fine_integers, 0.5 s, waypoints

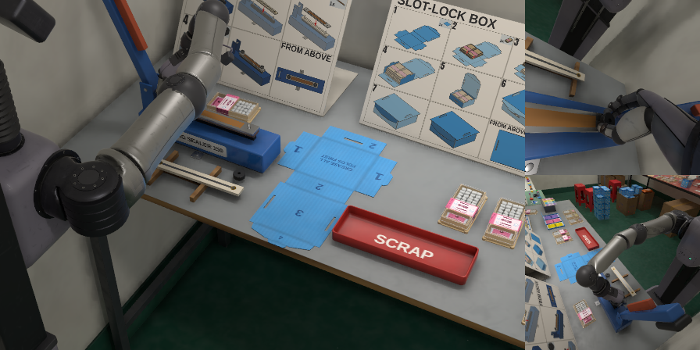R 542 9 96, 0 1 -100, -80 60 0, 17, tips 15 25 104, 20 53 105, 5 55 105, -8 36 47. Camera -685 -938 1239, 64 39 -67, 49 -87 -3
54169,854,9586,-13993,28080,80,1650,1455,2510,10382,2001,5337,10501,520,5503,10497,-845,3604,4705

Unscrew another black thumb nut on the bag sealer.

54092,1072,9797,-14021,28084,14,2730,1456,1792,10448,1995,5976,10534,524,6173,10530,-845,3557,4805
